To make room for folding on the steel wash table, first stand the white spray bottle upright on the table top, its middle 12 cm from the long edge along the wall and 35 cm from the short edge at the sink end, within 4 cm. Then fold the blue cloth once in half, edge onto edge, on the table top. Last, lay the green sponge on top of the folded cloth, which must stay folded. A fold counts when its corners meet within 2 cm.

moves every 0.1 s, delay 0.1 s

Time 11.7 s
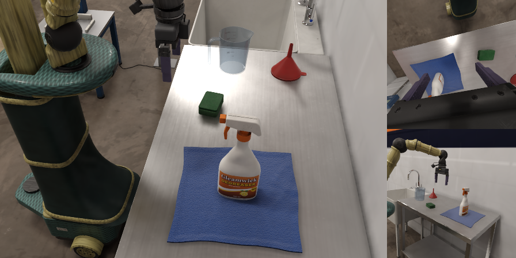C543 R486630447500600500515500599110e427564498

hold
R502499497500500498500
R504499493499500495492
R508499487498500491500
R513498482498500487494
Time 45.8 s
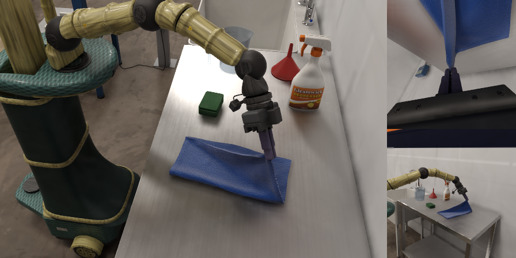C543 R548671407524581446560532574003e473612486

R505502507497496503500
R510505512495493505500
R513506516493490507500
R515508519492489509500
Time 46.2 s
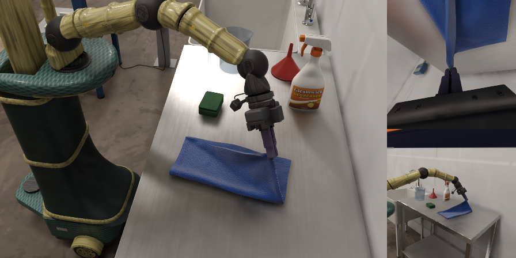C543 R551672410524579444554538575003e474612488

R516509520492488509500
R516510520491488509500
R516511520491489509500
R518518522491492507500
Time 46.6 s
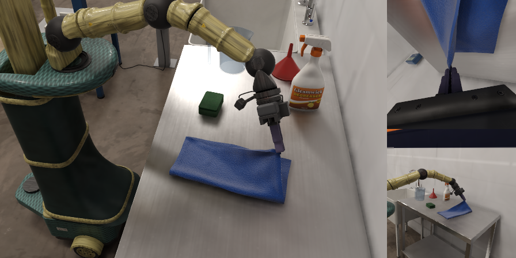C543 R557676418524575438534553578003e479616495

R520525523491495504500
R518527521491497501500
R514525517493497500500
R509524512496498499500
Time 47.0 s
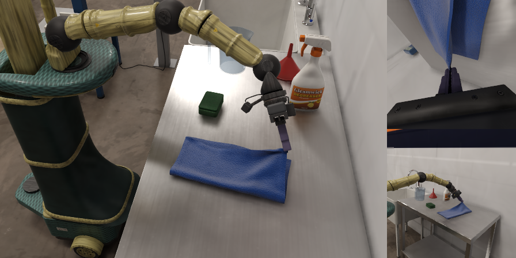C543 R565686427524568431524565572003e485625504

R507522508498498498500
R505520506
R503516504500499499500
R502509502
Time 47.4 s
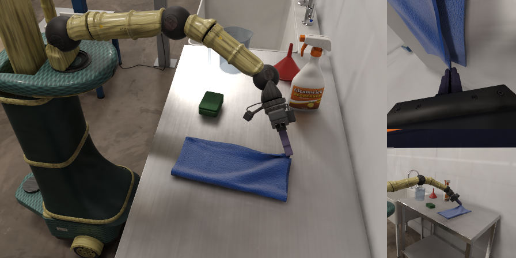C543 R569696431527565429523567570003e488632509

hold
hold
hold
hold
R500499500500500500515
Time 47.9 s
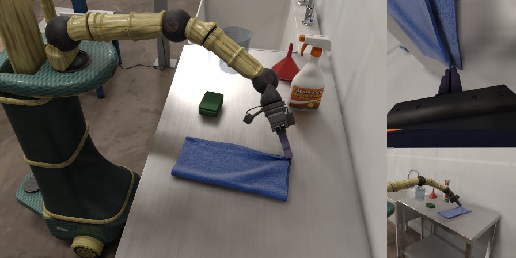C543 R569698432528565429523567571003e488634509

hold
hold
R500500500
R500499501
R498492502
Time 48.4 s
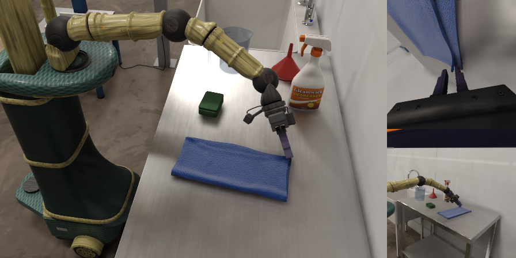C543 R569698432528565429523567571018e488634509

R495482505
R490472510500499500500
R485467515501498501508
R483475518503493505500
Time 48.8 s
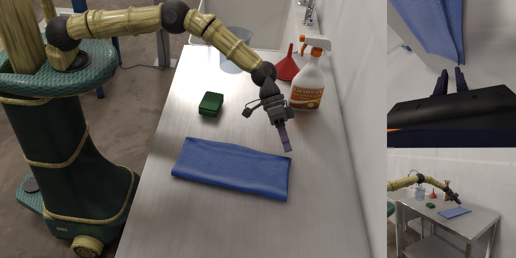C543 R567691434529565430522567571018e487626512

R483487520504488508511
R483496522505486510500
R481499525505485510507
R480499525506485510500
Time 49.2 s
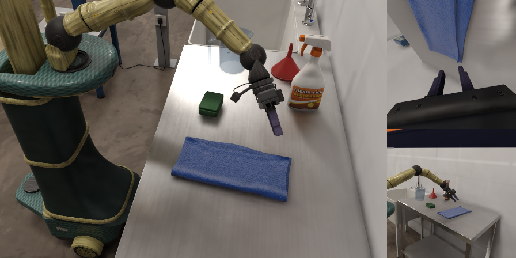C543 R561684441531570436508565576032e481608515

R480499524506485510507
R480499524506485509500
R480500525506485509506
R479499525505485510500
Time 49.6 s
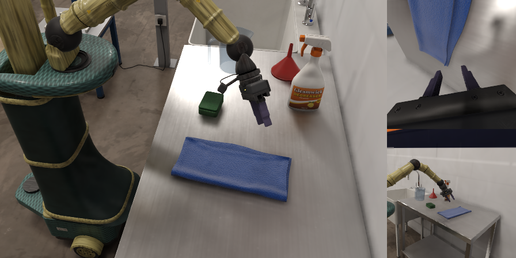C543 R551684454534581451478557579046e472595512

R479499524505486510507
R479499524506486510500
R479500524506485510507
R479500524506485510500
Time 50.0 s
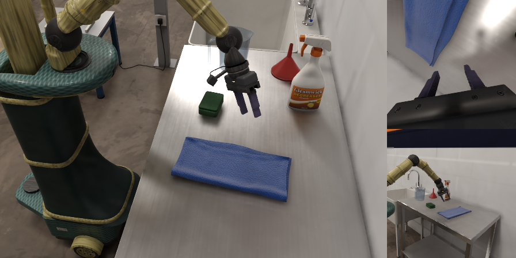C543 R542684465531589465453546576059e464587507

R479499525506486509507
R478499525506486509500
R477499524506485510506
R478499524506485510500
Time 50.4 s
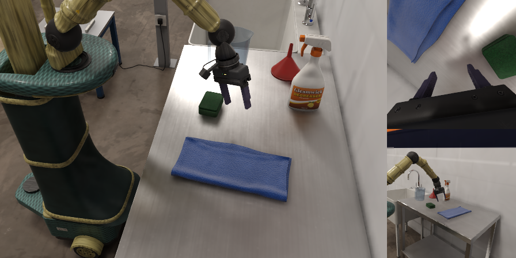C543 R533684475524595479432532566073e458582502

R479499524506485510507
R478499524505485510500
R478498523505486510506
R478498523505486509500
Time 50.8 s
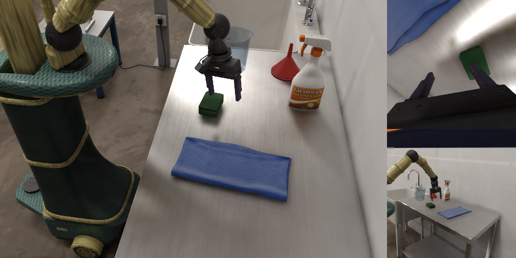C543 R524684486513599491415516550086e453579498

R480499521505487508503
R485499516504490507500
R490499510503494505500
R495500505
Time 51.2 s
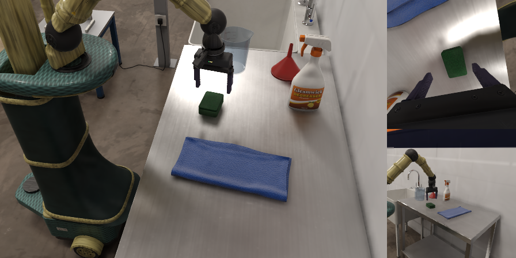C543 R516683495502600499406503534095e451578497

hold
hold
hold
R501506500
R501514500500500500496
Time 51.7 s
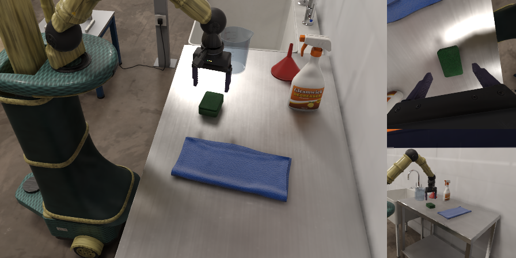C543 R514683496500600500405500532095e451578496

R501522500
R501527500500500500496
R500529500
R500527500
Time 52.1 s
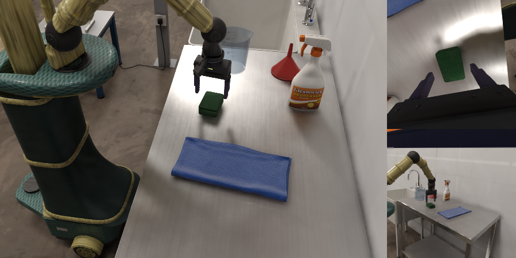C543 R515692496500600500405500532087e455582495

R500521500
R500515500
R500507500
R500502500500500500497
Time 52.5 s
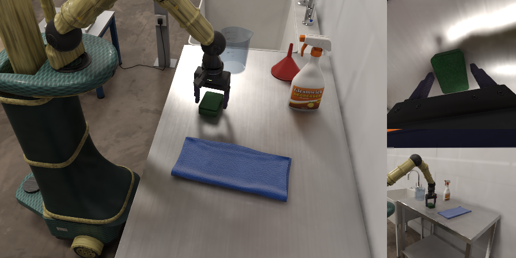C543 R515701496500600500405500532087e460587494

hold
R500500500500500500465
hold
hold
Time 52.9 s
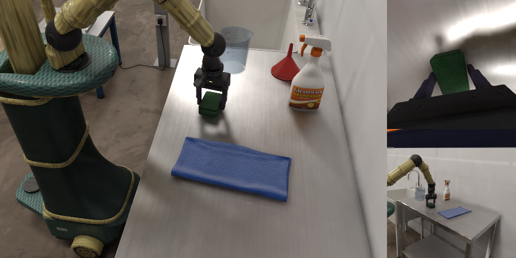C543 R515702496500600500405500532063e460588494

hold
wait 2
R500491500
R500482499
R500472493
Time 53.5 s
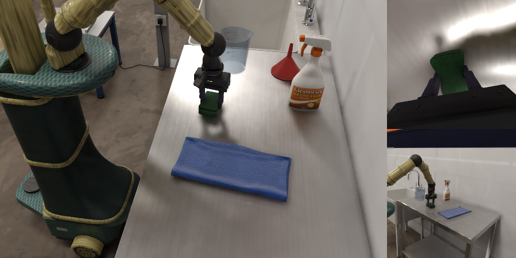C543 R515701496500600500405500532050e459587494

R502467485
R505475470
R508488456
R509497449
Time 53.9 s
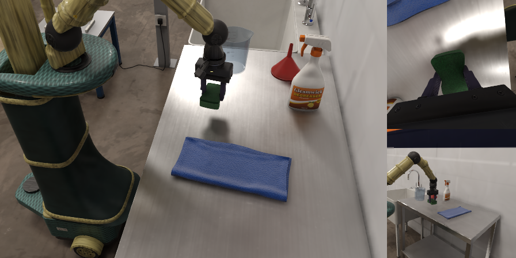C543 R516689489500600500405500532050e454583492

R509499449
R508500450
R508500449
R509500449
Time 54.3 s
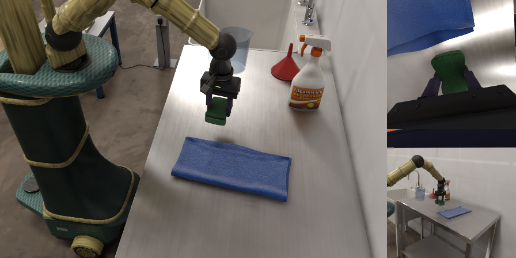C543 R520688467500600500405500532050e454590482

R509500449
R508500449
R508501451
R507504456
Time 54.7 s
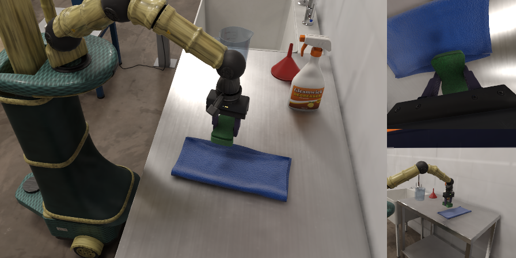C543 R524688445500600500405500532050e456601472

R506508465
R504516478
R502522489
R501521496
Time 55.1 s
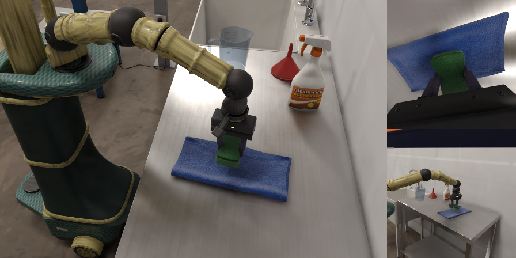C543 R526692430500600500405500532050e460614466

R501516499
R500510500
hold
hold
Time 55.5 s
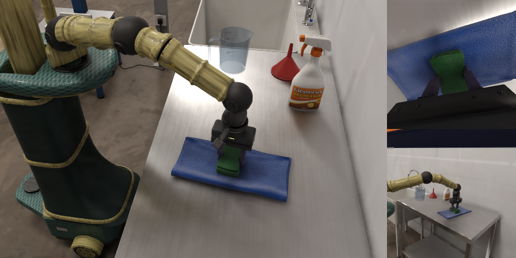C543 R527699429500600500405500532050e461618465

hold
R500500500500500500535
hold
hold
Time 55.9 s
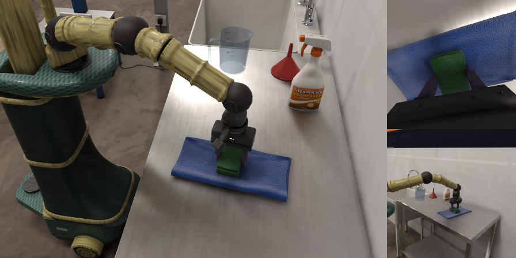C543 R527699429500600500405500532072e461618465

hold
R500495500
R500487500
R499476501
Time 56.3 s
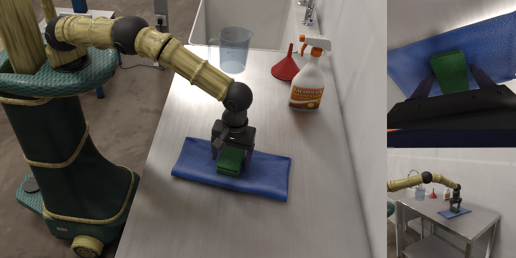C543 R527698429500600500405500532085e461618465

R498465502
R495458504
R490454507
R486455510
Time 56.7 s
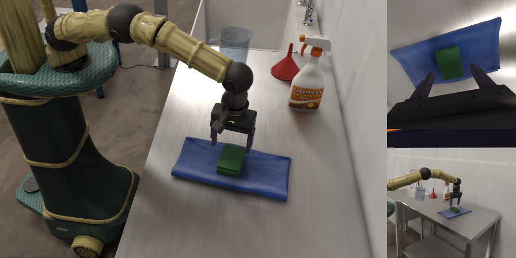C543 R525683430500600500405500532085e459610467

R485458511
R487467510e484476505
R491477507
R495486503
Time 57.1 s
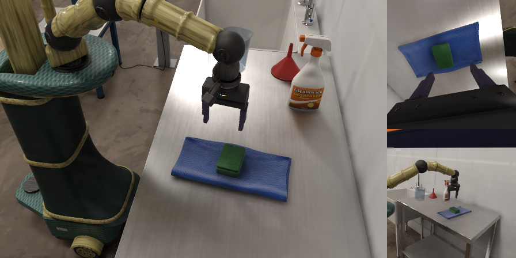C543 R519666434500600500405500532085e452597470

R498494502
hold
hold
hold
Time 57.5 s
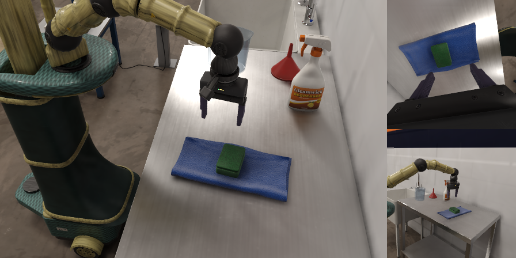C543 R518664435500600500405500532085e450595471

hold
hold
R500500500
hold
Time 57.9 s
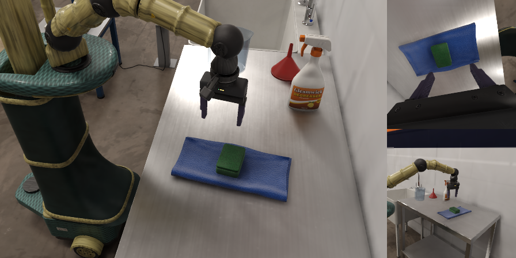C543 R519664435500600500405500532085e450595471

hold
hold
hold
hold
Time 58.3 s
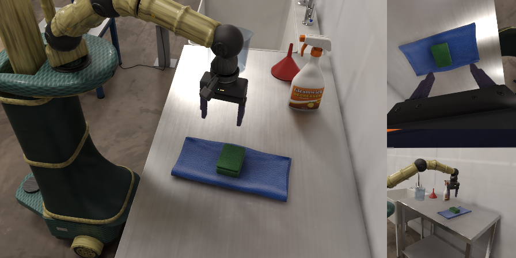C543 R519664435500600500405500532085e450595471

done
